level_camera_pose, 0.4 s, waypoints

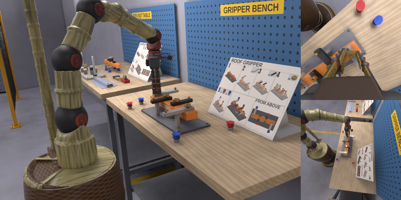R 3 399 1516, 0 100 0, 14 0 99, 36. Base. Camera 521, -2 29 96, 100 8 0
R501600629500600500514500599036 B500500500

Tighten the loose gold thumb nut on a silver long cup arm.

R501600629500600499490500599014
